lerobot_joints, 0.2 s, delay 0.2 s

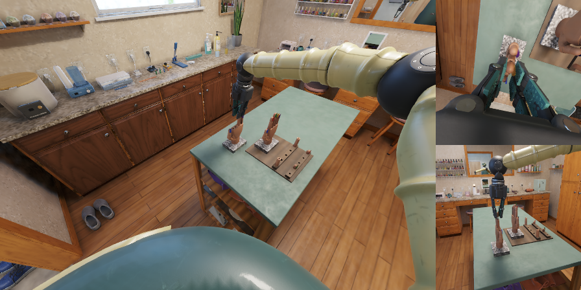R joints 114 -16 67 67 -55 -71 -101, 696 404 226, 1 7 -100, -12 -99 -7, 16. Torso joints 655. Base. Camera 112 52 685, 54 45 -72, 64 -77 0
{"j1.pos": 113.6, "j2.pos": -15.6, "j3.pos": 66.9, "j4.pos": 66.6, "j5.pos": -55.4, "j6.pos": -70.6, "j7.pos": -100.7, "grip.pos": 14, "t1.pos": 654.5, "forward.pos": 0.0, "left.pos": 0.0, "turn_left.pos": 0.0}

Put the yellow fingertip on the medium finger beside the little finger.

{"j1.pos": 113.1, "j2.pos": -15.9, "j3.pos": 66.3, "j4.pos": 66.7, "j5.pos": -55.6, "j6.pos": -69.9, "j7.pos": -100.6, "grip.pos": 9, "t1.pos": 654.5, "forward.pos": 0.1, "left.pos": 0.0, "turn_left.pos": 0.0}
